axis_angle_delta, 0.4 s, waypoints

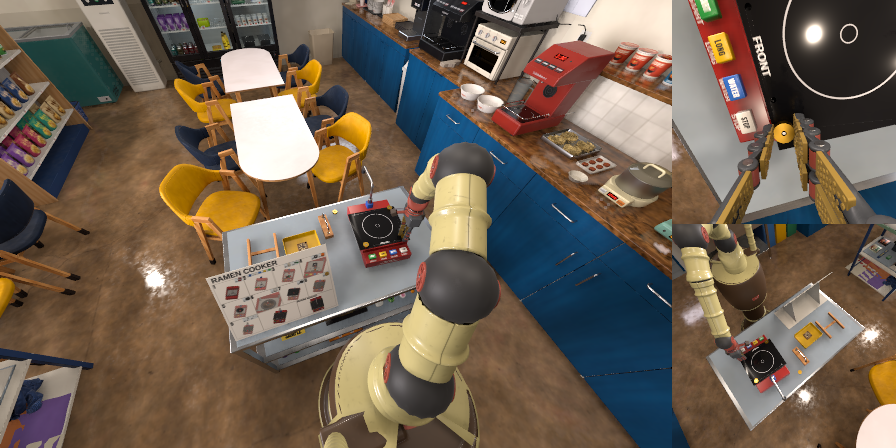R 532 -338 101, 0 0 -100, 96 -29 0, 24. Base. Head -19 53. Camera 49 161 1015, 57 -19 -80, -33 -95 0

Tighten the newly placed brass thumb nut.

position: -0.1 0.2 -0.1; rotation: 0.00 0.00 -1.00 54.5; gripper: 1.5
base: 0.0 0.0 0.0
